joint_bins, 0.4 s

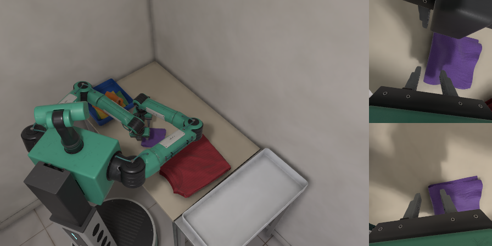R joints 78 25 -92 99 -102 85 61, 549 -48 50, -2 0 -100, 25 -97 -1, 44. L joints 80 5 -101 108 -118 90 -55, 449 -82 49, 27 6 -96, 32 -95 3, 44. Torso joints 639. Base. Camera -449 -680 1543, 58 21 -79, 34 -94 0

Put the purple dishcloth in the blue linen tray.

128 128 127 130 125 127 130 103 128 130 127 131 126 128 130 102 128 128 128 128
